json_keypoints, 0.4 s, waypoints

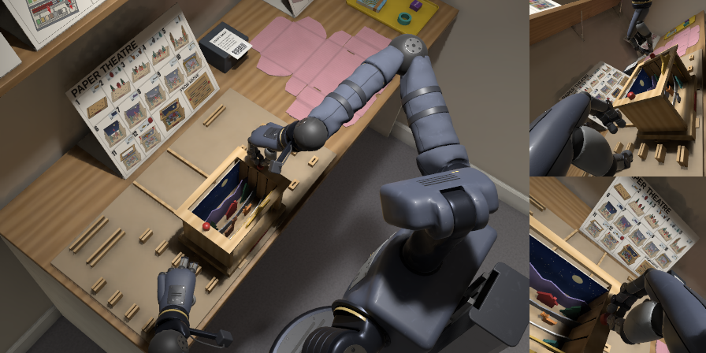R 483 -107 1019, 2 -1 -100, 100 2 1, 0, tips 15 41 123, 23 55 125, 6 54 125, -10 40 66, -21 40 59. L 418 243 1013, 26 -36 -90, -53 72 -44, 31, tips 15 -23 124, 24 -70 125, 6 -69 125, -10 -40 66, -21 -39 60. Base. Camera 83 539 2194, 27 -45 -85, -80 -60 7
{"right": {"points": [480.9, -105.1, 1139.4, 472.7, -107.0, 1019.3, 492.7, -106.6, 1019.6], "thumb": [15.3, 40.8, 123.3], "index": [23.5, 55.0, 124.8], "middle": [6.1, 54.3, 124.7], "ring": [-9.9, 40.1, 65.7], "little": [-21.1, 39.5, 59.2]}, "left": {"points": [386.8, 285.7, 1120.6, 404.4, 261.2, 1001.6, 431.6, 224.1, 1024.4], "thumb": [15.0, -23.4, 124.2], "index": [24.0, -70.0, 125.2], "middle": [6.4, -69.5, 125.3], "ring": [-9.7, -39.9, 65.8], "little": [-21.1, -38.8, 59.7]}, "base": [0.0, 0.0, 0.000]}

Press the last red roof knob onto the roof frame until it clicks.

{"right": {"points": [481.1, -105.0, 1130.5, 471.3, -106.9, 1010.4, 494.4, -106.5, 1010.7], "thumb": [15.3, 38.2, 124.5], "index": [23.5, 55.7, 125.8], "middle": [6.1, 56.2, 125.7], "ring": [-10.0, 40.2, 65.1], "little": [-20.9, 39.6, 59.3]}, "left": {"points": [386.7, 285.8, 1120.8, 404.2, 261.4, 1001.8, 431.5, 224.1, 1024.6], "thumb": [15.1, -23.3, 124.2], "index": [23.9, -70.0, 125.1], "middle": [6.4, -69.7, 125.0], "ring": [-9.7, -39.9, 65.7], "little": [-20.9, -38.8, 59.8]}}
